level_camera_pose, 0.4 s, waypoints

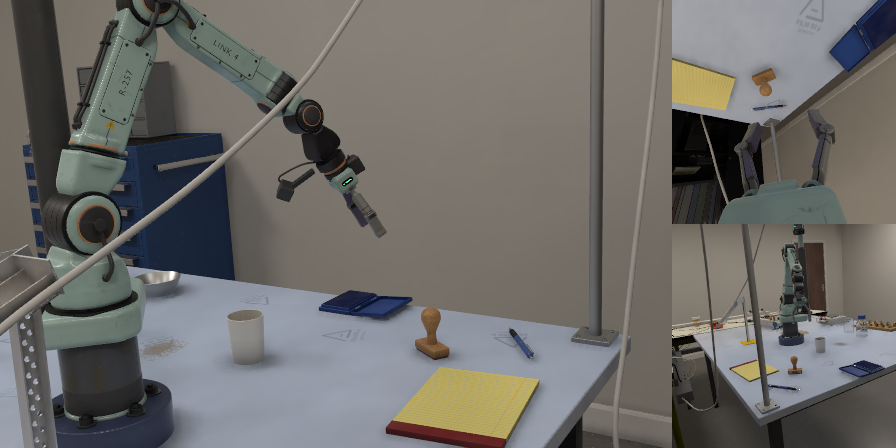R 38 245 1179, 45 87 20, -32 -6 95, 60. Camera 1211, -1 20 98, 100 6 0
R510561545545587520468494595060

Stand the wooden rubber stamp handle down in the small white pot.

R522590538573559533460498592060
